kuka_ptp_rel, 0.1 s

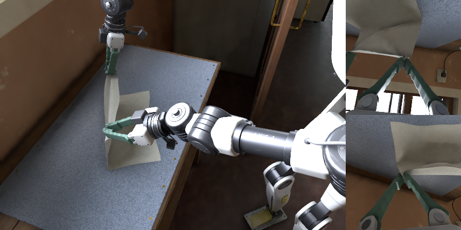R joints -50 131 29 85 -34 6 134, 609 -545 155, 25 -3 -97, 12 99 0, 2. L joints 82 -13 -98 48 -3 -22 78, 690 -275 160, 63 -62 -47, 70 71 0, 1. Torso joints 524. Camera 747 264 780, -29 -61 -74, -90 43 0

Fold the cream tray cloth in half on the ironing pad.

R: PTP_REL {A1 -1.57, A2 -0.57, A3 -0.15, A4 0.89, A5 1.45, A6 -1.76, A7 0.00}
R: GRIP(0.0)
L: PTP_REL {A1 -0.93, A2 0.37, A3 -2.58, A4 0.78, A5 2.11, A6 -0.19, A7 0.67}
L: GRIP(0.0)
